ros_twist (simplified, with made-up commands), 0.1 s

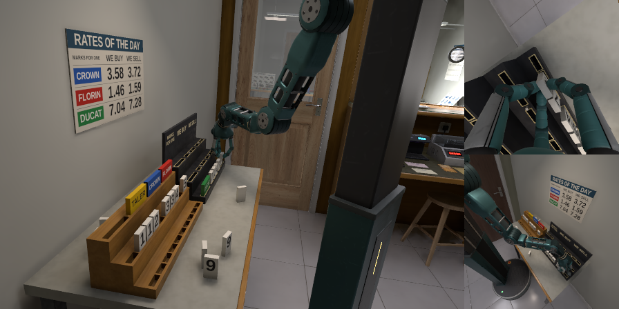R 575 -153 82, 14 -10 -98, -89 43 -17, 11, tips 0 -11 150, 16 9 152, -9 5 150. Base. Camera -324 753 503, 64 -70 -31, -72 -69 7

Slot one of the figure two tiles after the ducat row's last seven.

twist: {linear: {x: 0.007, y: 0.001, z: -0.032}, angular: {x: 0.00, y: 0.00, z: 0.00}}
gripper: {position: 0.000}
thumb: {thumb_x: 0.000, thumb_y: 0.000, thumb_z: 0.000}
index: {index_x: 0.000, index_y: 0.000, index_z: 0.000}
middle: {middle_x: 0.000, middle_y: 0.000, middle_z: 0.000}
cmd_vel: {linear: {x: 0.000, y: 0.000}, angular: {z: 0.00}}
